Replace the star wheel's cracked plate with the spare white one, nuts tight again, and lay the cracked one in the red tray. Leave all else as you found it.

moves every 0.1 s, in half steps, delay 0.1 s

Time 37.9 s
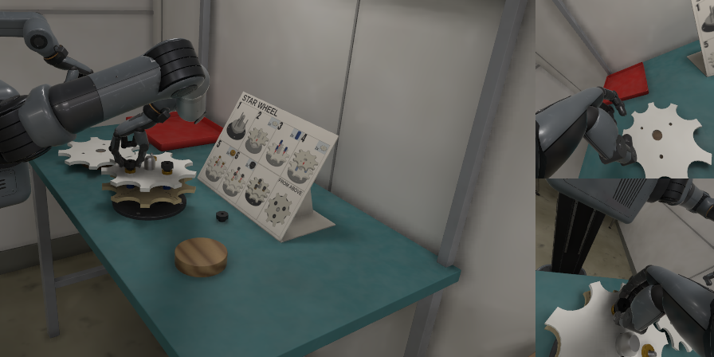C524 R421633563500600500400500492024t517527623i525566624m506568624r487540562e460553487 L368616634512599493448500415021t517479607i526428609m506456575r487460567e265566590

R501502501500388500500r500500497 L500500500
R501502501499406499500
R501502501499432499500r500501498
R500502500500462500500
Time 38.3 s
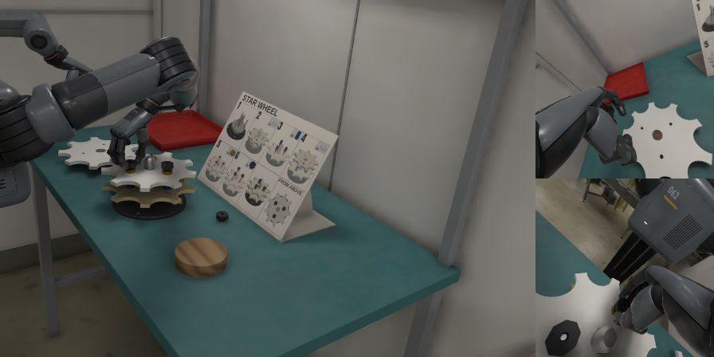C524 R421633563500600500432500426024t517527623i525566624m506568624r487540559e454556505 L368616634512599493448500415021t517479607i526428609m506456575r487460567e265566590

hold
Rr500501498
hold
R499502501 L499500501
hold
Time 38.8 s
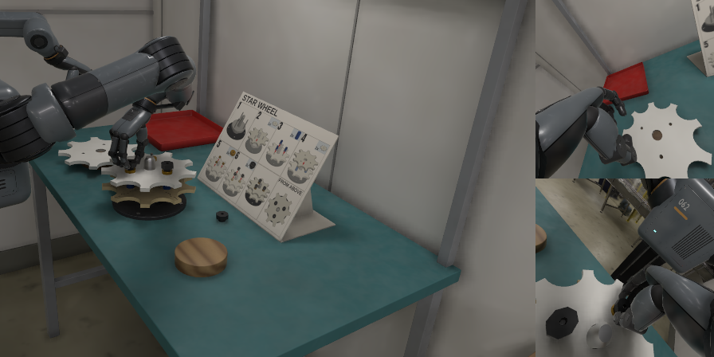C524 R421633563499600500441499420024t517527623i525566624m506568624r487542557e452556508 L369616634512599493448500415021t517479607i526428609m506456575r487460567e265566590

R497502500t501518495i499490498m500490497r500501500
R489502497t500506499i500497499m500497499r500501500
R477502491t500499500i500501500m500501500r500499500
R465502490500498500500i500502500m500502500r500499500e493490504
R456502490t499502499i500503500m500504500
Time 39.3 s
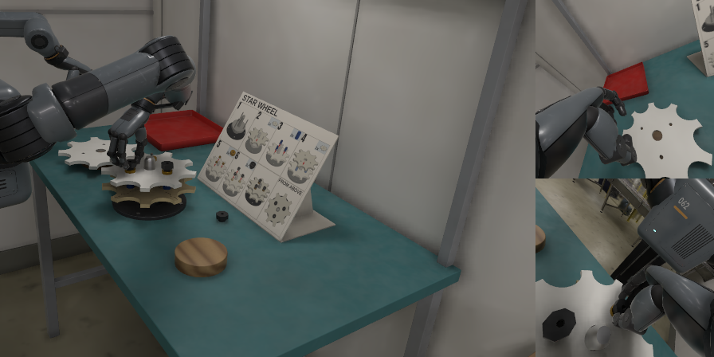C524 R420633563500600500441500420026t518524624i525565624m506566624r486543556e452555507 L369616634512599493448500415021t517479607i526428609m506456575r487460567e265566590

R459502481t499506499i500503500m500504500
R466502471t500505499i501506500m500506500r500500502 L497498497
R485500462t502502499i501509500m500507500r500499505
R502498456500502500500r500500506 L504498496
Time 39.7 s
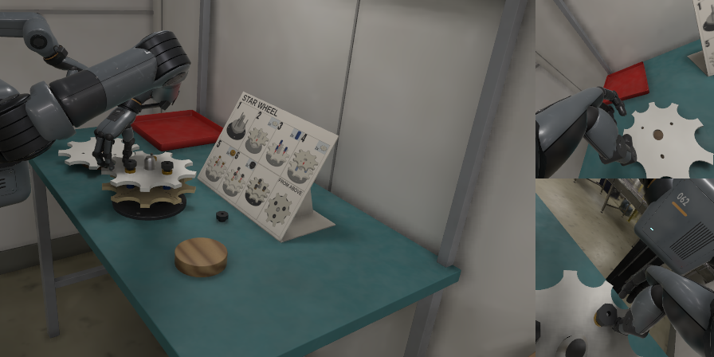C524 R411633560500600500442500419037t515517624i526570624m506572624r487542557e451554508 L368616635512599493448500414021t517479607i526428609m506456575r487460567e265566589

R519500462r500499506
R533500471t505500500r500499505
R541502488t505497501r500499504
R542502506t504495501
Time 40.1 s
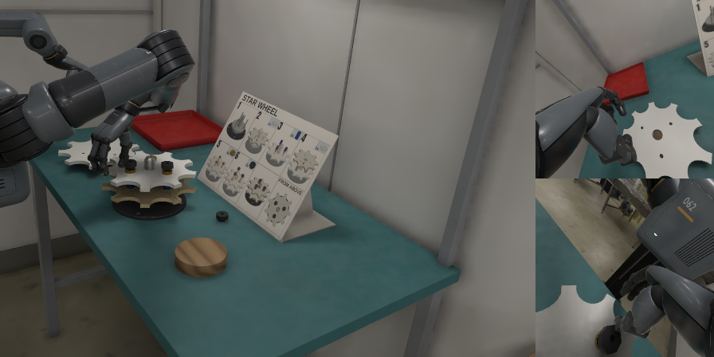C524 R413632552500600500442500419039t515521622i526577624m506577624r487540564e454552501 L368616634512599493448500415021t517479607i526428609m506456575r487460567e265566590

R534502523t502493501
R520502534t500493501
R500502540t498493501 L497500503
R483500537
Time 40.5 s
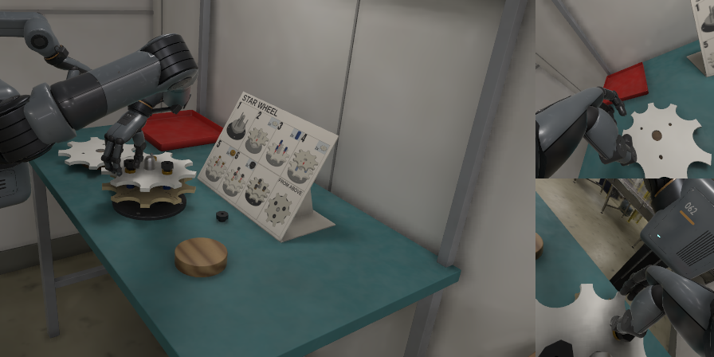C524 R420633554499600500441500419043t520518623i526577624m506577624r487540566e454554502 L369616634512599493448500415021t517479607i526428609m506456575r487460567e265566590

R469498525t495497500e480496528
R460500511t494500500e483492520
R459498495t494504500e493494507
R465498479t496507500
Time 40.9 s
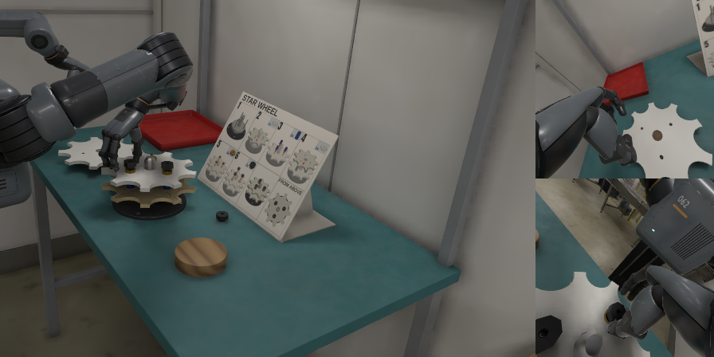C524 R417633561500600500441500419051t520509624i526577624m506577624r487540566e451554508 L369616635512599493448500415021t517479607i526428609m506456575r487460567e265566590

R482498465t498509500
R499498459t501510500 L501500496
R517500461t503509500
R531500469t506507500 L503498497
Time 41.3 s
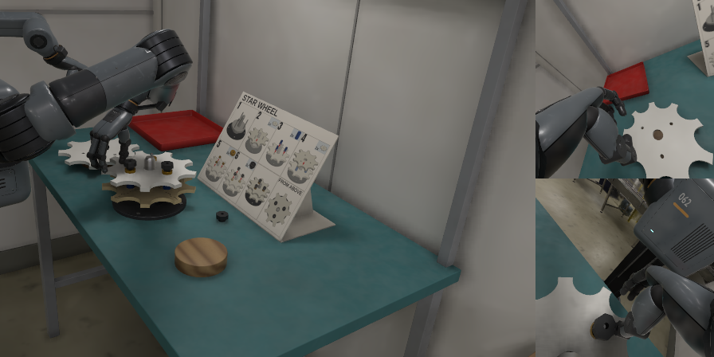C524 R411633556500600500442500419047t511514624i526577624m506577624r487540567e452552505 L368616635512599493448500414021t517479607i526428609m506456575r487460567e265566589

R543502486t506502500
R545502503t506498500
R534502520t504495500
R520502534t502492501 L500502503
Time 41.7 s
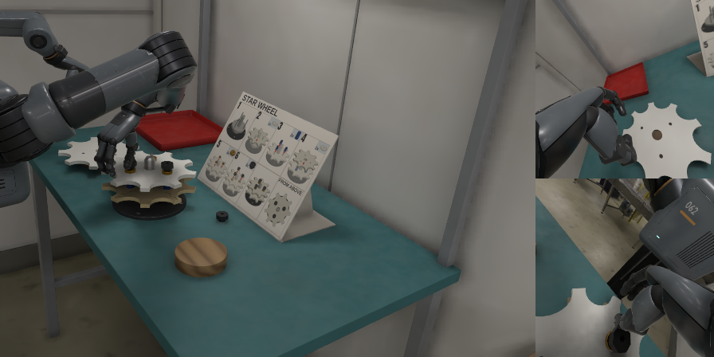C524 R417632552500600500441500419036t516525623i526577624m506577624r487540567e455552500 L368616634512599493448500415021t517479607i526428609m506456575r487460567e265566590

R498500538t500493500
R483500537t498492501 L496500501
R469500528t494493500
R457500517t494497500
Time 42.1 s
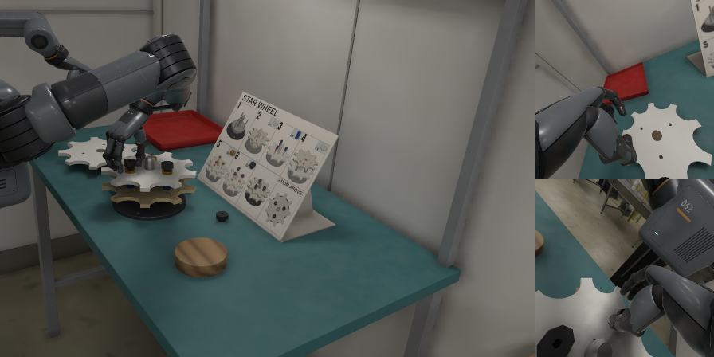C524 R420632559500600500441500420044t524516623i526577624m506577624r487540567e453554505 L369616634512599493448500415021t517479607i526428609m506456575r487460567e265566590

R456498495t493502500e489490508
R463498477t494506500
R482498465t496509500
R500498458t499510500 L503498497
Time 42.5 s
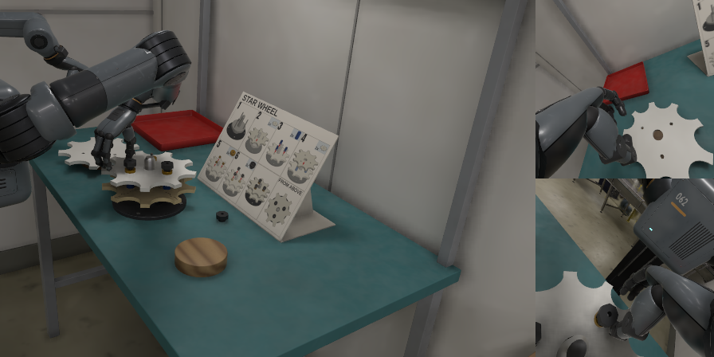C524 R411633560500600500441500419052t515508624i526577624m506577624r487540567e451553508 L368616635512599493448500414021t517479607i526428609m506456575r487460567e265566589

R519500462t502509500
R531500469t505507500 L503500497
R541502485t506502500 L503500497
R544502502t506498500
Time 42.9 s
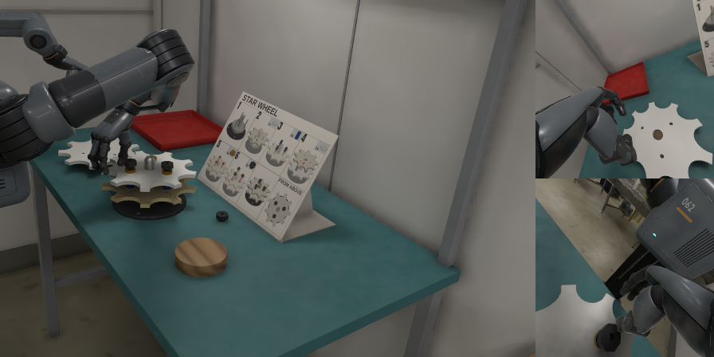C524 R413632553500600500442500419038t512522623i526577624m506577624r487540567e454552502 L368616634512599493448500414021t517479607i526428609m506456575r487460567e265566589

R535502521t505495501
R521502533t503492501
R500502540t501490501 L499502504
R483502539t498489501
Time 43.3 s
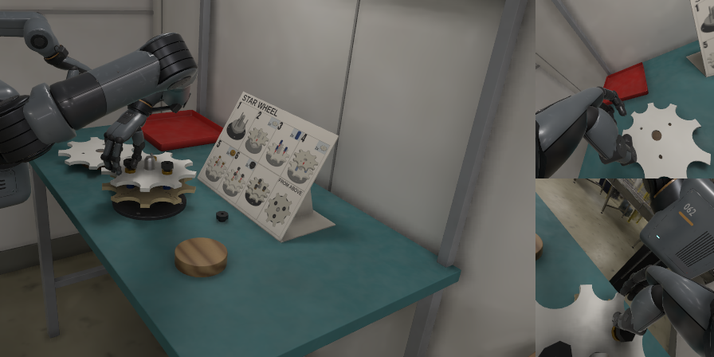C524 R420632554500600500441500419036t520525623i526577624m506577624r487540567e454553502 L369616634512599493448500415021t517479607i526428609m506456575r487460567e265566590

R469500528t494491501 L496500501
R457500514t494494500 L496500501
R458500497t493501500e490492510
R465498479t494506500e496486496
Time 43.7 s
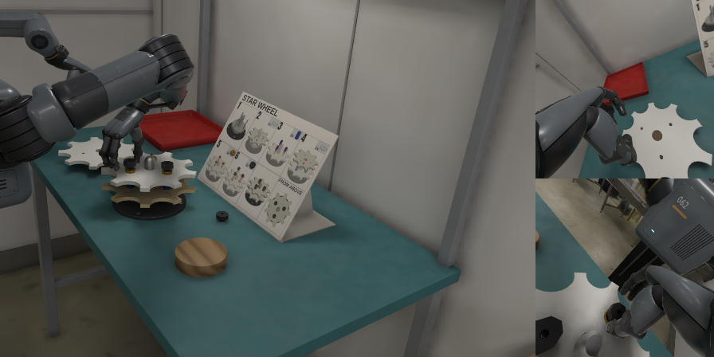C524 R416632561500600500441500420053t520508624i526577624m506577624r487540567e451555507 L369616635512599493448500415021t517479607i526428609m506456575r487460567e265566590

R482498465t495509500
R497498458t498510500
R517500461t502510500 L503498497
R533500468t505509500
